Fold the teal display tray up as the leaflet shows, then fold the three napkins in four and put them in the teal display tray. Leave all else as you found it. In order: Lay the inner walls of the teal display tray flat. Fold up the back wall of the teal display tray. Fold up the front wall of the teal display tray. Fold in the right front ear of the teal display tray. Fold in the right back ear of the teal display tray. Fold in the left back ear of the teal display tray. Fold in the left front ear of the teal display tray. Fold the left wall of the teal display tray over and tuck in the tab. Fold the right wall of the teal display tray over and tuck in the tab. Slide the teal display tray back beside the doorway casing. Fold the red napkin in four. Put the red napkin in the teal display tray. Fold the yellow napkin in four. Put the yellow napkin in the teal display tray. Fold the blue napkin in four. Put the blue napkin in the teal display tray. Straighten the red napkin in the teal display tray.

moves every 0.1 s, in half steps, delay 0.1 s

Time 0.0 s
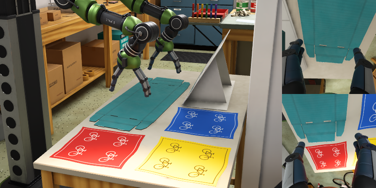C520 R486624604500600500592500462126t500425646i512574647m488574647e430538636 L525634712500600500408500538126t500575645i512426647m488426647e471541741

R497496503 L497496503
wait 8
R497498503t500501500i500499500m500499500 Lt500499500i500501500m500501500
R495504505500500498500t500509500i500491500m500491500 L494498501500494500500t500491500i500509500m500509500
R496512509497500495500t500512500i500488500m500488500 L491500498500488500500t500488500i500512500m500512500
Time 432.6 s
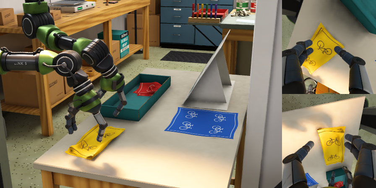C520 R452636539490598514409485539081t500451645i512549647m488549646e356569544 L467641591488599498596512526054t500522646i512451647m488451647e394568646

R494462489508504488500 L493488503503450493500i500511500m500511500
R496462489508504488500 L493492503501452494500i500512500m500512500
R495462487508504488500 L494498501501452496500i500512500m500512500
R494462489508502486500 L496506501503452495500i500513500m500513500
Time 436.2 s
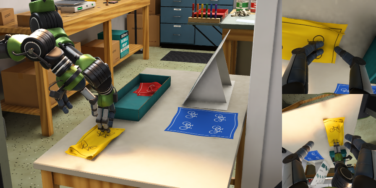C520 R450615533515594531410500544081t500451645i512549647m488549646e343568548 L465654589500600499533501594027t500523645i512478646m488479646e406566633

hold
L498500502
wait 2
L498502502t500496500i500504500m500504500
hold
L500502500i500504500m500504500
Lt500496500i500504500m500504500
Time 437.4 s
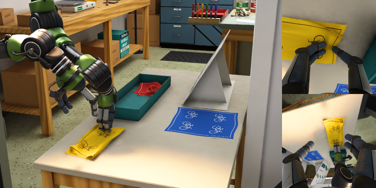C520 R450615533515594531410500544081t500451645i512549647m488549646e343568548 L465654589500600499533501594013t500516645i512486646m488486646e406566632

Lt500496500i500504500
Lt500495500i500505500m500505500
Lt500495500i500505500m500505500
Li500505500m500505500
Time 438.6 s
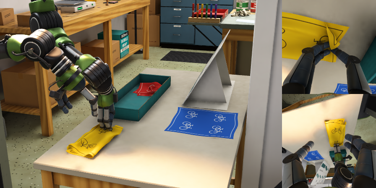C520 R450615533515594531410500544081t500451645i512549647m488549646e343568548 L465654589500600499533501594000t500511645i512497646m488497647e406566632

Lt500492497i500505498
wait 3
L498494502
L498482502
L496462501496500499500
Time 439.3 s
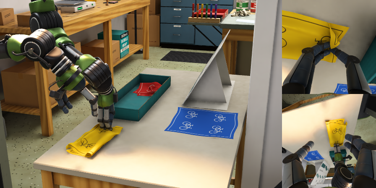C520 R450615533515594531410500544081t500451645i512549647m488549646e343568548 L465654589500600499533501594000t500510645i512497646m488497647e406566632

L494444499493500497500
R498498502 L493432497489500496500
L493428495485502495500
L495428493483502495500
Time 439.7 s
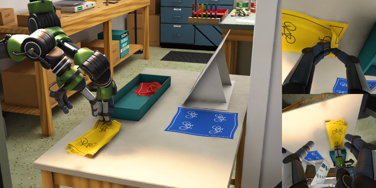C520 R450615533515594531410500544081t500451645i512549647m488549646e343568548 L465646589501600496533504594000t500509645i512497646m488497647e402567636

L495432493483502495500
L495446495487500494500
L497460496489500496500
L498478498
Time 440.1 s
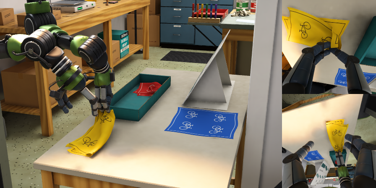C520 R450615533515594531410500544081t500451645i512549647m488549646e343568548 L464635587504599486534512593000t500509645i512497646m488497647e398568642

L500488500
hold
hold
hold
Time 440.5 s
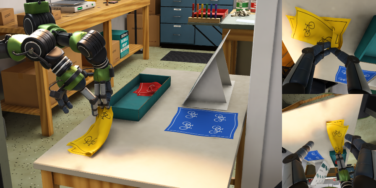C520 R451615533515594531410500544081t500451645i512549647m488549646e343568548 L464632587505599484534514593000t500509645i512497646m488497647e397568643

R493504507498502500500t500509500i500492500m500491500 L500504502
R488510514496502503500t500512500i500488500m500488500 L500510502502500500500
R479520528491504504500t500512500i500488500m500488500 L502520502504500501500
R472526538489504506500t500512500i500488500m500488500 L504528501507500503500
R466530547485504507500t500512500i500488500m500488500 L508532501507500503500
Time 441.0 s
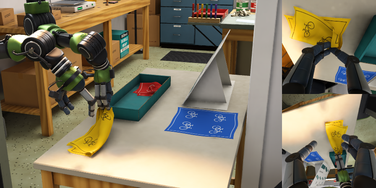C520 R449616535514595528411500546061t500461645i512539647m488539646e342568547 L464633587505599485534513593000t500509645i512497646m488497647e397568642

R464532547485506509500t500512500i500488500m500488500 L509536502507500503500
R464532547485506509500t500511500i500488500m500488500 L507536503507498503500
R466534547485506509500t500504499i500497499m500497499 L505536505507498503500
R468536545485506509500t500503500i500497500m500498500 L501534506507500503500
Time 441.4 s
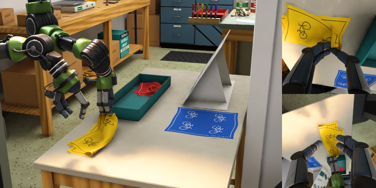C520 R442623543510598518413500549031t500476646i512524647m488524647e335566544 L466640587502599489533509594000t500509645i512497646m488497647e401568638

R470540544485506509500t500502500i500498500m500498500 L499534508507500503500
R473548540485506509500t500507498i500493499m500494499 L499534508509500502500
R478552537488508510500t500501500i500499500m500499500 L500534510508500501500
R484556534488508510500t500505499i500496499m500497499 L500534510508500501500
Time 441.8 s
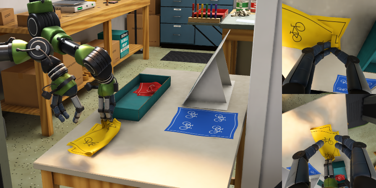C520 R437630550505599509415500552023t500480644i512520646m488520646e335566541 L466647589501600494533506594000t500509645i512497646m488497647e403567636

R486552533488508510500t500498501i500501500m500501500 L500532512508500501500
R489544528489506508500t500503499i500497499m500497499 L500526510
R492532522493504505500t500498501i500501501m500500501 L498520509504500501500
R494518511497502505500t500498501 L499510504
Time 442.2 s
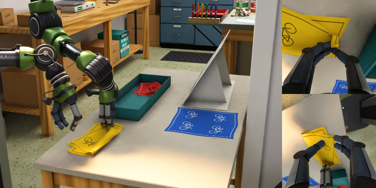C520 R435638555500600503417499556022t500481645i512519646m488520646e339567539 L467652590500600498533502594000t500509645i512497646m488498647e405567634

R495506505498502502500
hold
hold
hold
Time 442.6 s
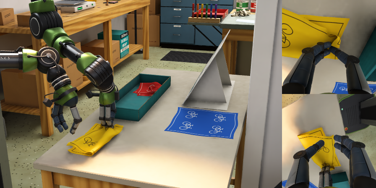C520 R435640556499600501418498557024t500479646i512520647m488520647e340567539 L467653591500600499533501594000t500509645i512497646m488498647e405566634

hold
R501506504500498500500t500502499i500498499m500498499
R503514507t500506498i500494499m500495499
R507524515500496500500t500503499i500498499m500498499
R510530519500494500500t500506498i500495499m500496499
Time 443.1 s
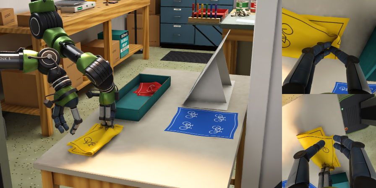C520 R435642557499600501417498556017t500483644i512517646m488517646e341568540 L467653591500600499533501594000t500509645i512497646m488498647e405566634

R510536522500494498500t500498501i500501500m500501500
R512540520500494498500t500502500i500497500m500498500
R509544517t500497502i500502501m500501501
R505544513500496500500t500498501i500501501
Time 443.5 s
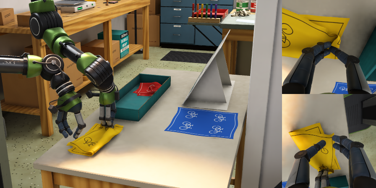C520 R437649560499600501415499553015t500484645i512516646m488516646e345568541 L467653591500600499533501594000t500509645i512497646m488498647e405566634

R501538508
R499526504
R498516500
hold
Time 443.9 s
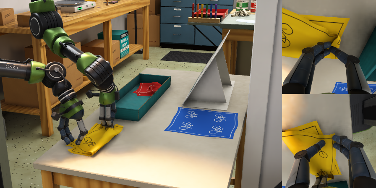C520 R438654561499600501415499552018t500482645i512517647m488517646e348568541 L467653591500600499533501594000t500509645i512497646m488498647e405566634

hold
hold
Rt500498501
Rt500502501i500495500m500496500
R498504500t500503501
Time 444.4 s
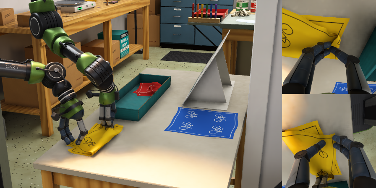C520 R438654561499600500415499552017t500483645i512517647m488517646e348568541 L467653591500600499533501594000t500509645i512497646m488498647e405566634

R500504500t500503501i500495500m500495500
Rt500504500i500494500m500495500
Rt500504500i500494500m500495500
Rt500504500m500495500
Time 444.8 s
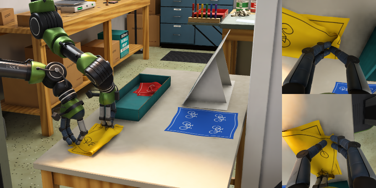C520 R439654561500600501415499552007t500487645i512511647m488512647e348568542 L467653591500600499533501594000t500509645i512497646m488498647e405566634

Rt500504501i500494500m500495500
R496504499t500504501i500494500m500495500
Rt500504500i500494499m500495500
Rt500505500i500494499m500495500
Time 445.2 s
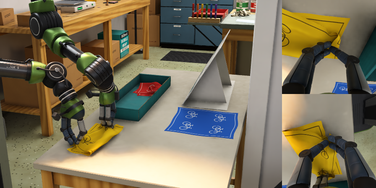C520 R439654561499600501415499552000t500492646i512504647m488506647e348568542 L467653591500600499533501594000t500509645i512497646m488498647e405566634

Rt500499500m500494500
Rt500503499m500497499
Rt500507497i500495498m500494497
Rt500508497i500494497
hold
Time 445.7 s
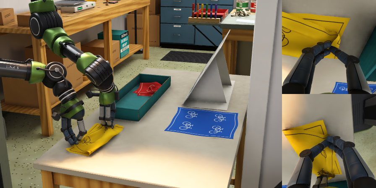C520 R438654561499600501415499552000t500493645i512502647m488504647e348568542 L466653591500600499533501594000t500509645i512497646m488498647e405566634

hold
Ri500495498
hold
R496500501
R496492499
R500480498500500500500
R507464493504498497500
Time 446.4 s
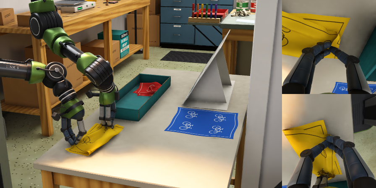C520 R438654561499600501415499552000t500494645i512501647m488503646e347568541 L467653591500600499533501594000t500509645i512497646m488498647e405566634

R512456490507496497500
R516454487511494494500
R518460487511492494500
R514468489
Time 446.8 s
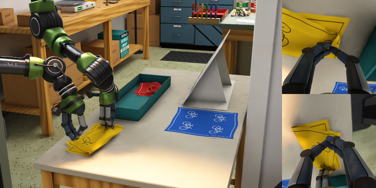C520 R441647559501600505413498550000t500494645i512501647m488503646e345568541 L467653591500600499533501594000t500509645i512497646m488498647e405566634

R509478492506496497500t500503499i500500499m500499499
hold
Rm500498499
Rt500504498i500497498
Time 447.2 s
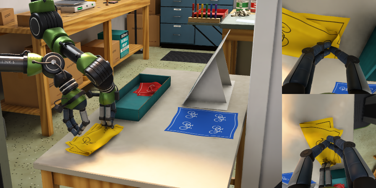C520 R442643558503600509412498548000t500494645i512503647m488503646e344568541 L467653591500600499533501594000t500509645i512497646m488498647e405566634

Rt500504498m500496498
hold
Rt500505498i500496498
Rm500496498
R498502500498502500500t500503499i500498499m500498499
R494504503496504501500t500494500i500507500m500507500
R491510508494510501500t500484501i500517501m500517501
R486516511493518503500t500481501i500518501m500518501
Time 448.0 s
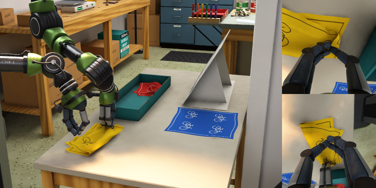C520 R442644558503600508413498549000t500494645i512504646m488504646e344568541 L467653591500600499533501594000t500509645i512497646m488498647e405566634

R484522513491524504500i500515501m500515501
R482526513489526504500m500508500
R486530513491522504500
R489538508
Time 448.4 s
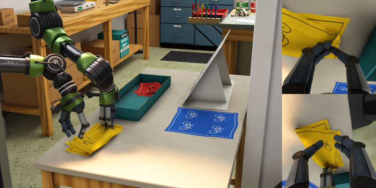C520 R439648560501600502420500560030t500476646i512522647m488523647e347568541 L467653591500600499533501594000t500509645i512497646m488498647e405566634

R493538503
R496532501
R498520502
R498510502
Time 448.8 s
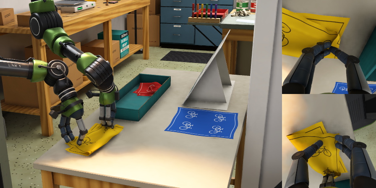C520 R439654560500600500423500563031t500476646i512523647m488523647e350568542 L467653591500600499533501594000t500509645i512497646m488498647e405566634

hold
Ri500501500
hold
R498504500
Rt500505500i500495500m500495500
hold
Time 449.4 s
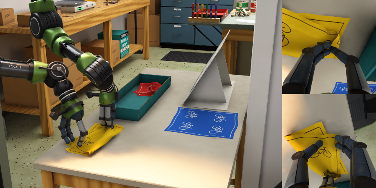C520 R439654561500600500423500563030t500476645i512523647m488523647e350568542 L467653591500600499533501594000t500509645i512497646m488498647e405566634

R498504500m500495500
R500504498t500505500i500495500m500495500
R501504496i500495500m500495500
R501504496t500504500i500495500m500495500
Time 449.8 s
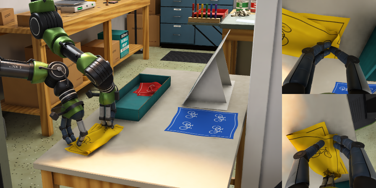C520 R439654560500600500423500563019t500481645i512517647m488517647e350568542 L467653591500600499533501594000t500509645i512497646m488498647e405566634

R501504496t500504500i500495500m500495500
R501502496t500504500i500495500m500495500
R501502496t500504500i500495500m500495500
R501502496t500504500i500495500m500495500
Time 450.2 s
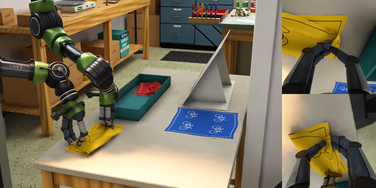C520 R440654560500600500423500563011t500485645i512512647m488513647e350568542 L467653591500600499533501594000t500509645i512497646m488498647e405566634

R501502494t500504500i500495500m500495500
Rt500504500i500495500m500495500
R501504496t500504500i500494500m500494500
Rt500505500i500494500m500494500
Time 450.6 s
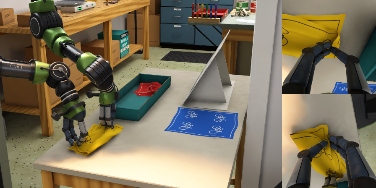C520 R440654559500600500423500563002t500489646i512507647m488508647e351568543 L467653591500600499533501594000t500509645i512497646m488498647e405566634

Rt500505500i500494500m500494500
Rt500503499i500497499m500497499
Rt500508497i500493497m500493497
Rt500510495i500491496m500491496
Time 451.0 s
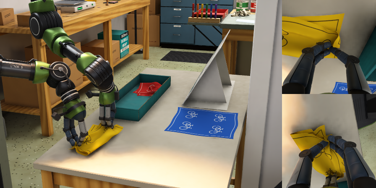C520 R441654559500600500423500563000t500489646i512506648m488506648e351568543 L467653591500600499533501594000t500509645i512497646m488498647e405566634

Rt500510496
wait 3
R498500498
R498492498
R500482498502498500500
R501470496506496497500m500492497
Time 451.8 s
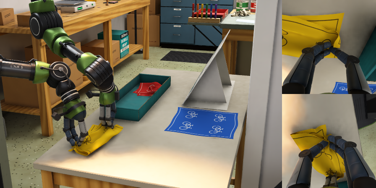C520 R441653559500600500423500563000t500489646i512505648m488506648e350569543 L467653591500600499533501594000t500509645i512497646m488498647e405566634

R503464493509492494500
R504464491511490494500
R507470493509492494500
R505478495507494497500
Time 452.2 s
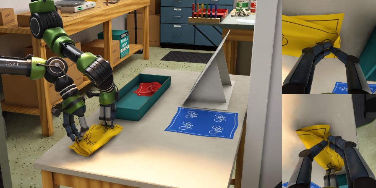C520 R442648558502600505420499560000t500489646i512505648m488506648e347568542 L467653591500600499533501594000t500509645i512497646m488498647e405566634

hold
R502494500
hold
hold
